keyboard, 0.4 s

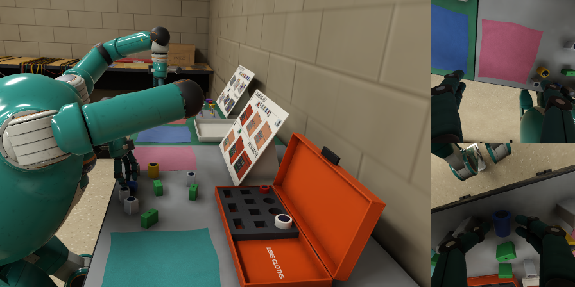R -255 482 957, 20 98 -3, 9 1 100, 42, tips 0 -30 145, 12 29 146, -12 29 146. L -200 287 1260, -1 100 0, 27 0 -96, 126, tips 0 75 145, 12 -74 147, -12 -74 147. Base. Camera 518, 2 34 94, 100 -5 0

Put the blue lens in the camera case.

R> f10
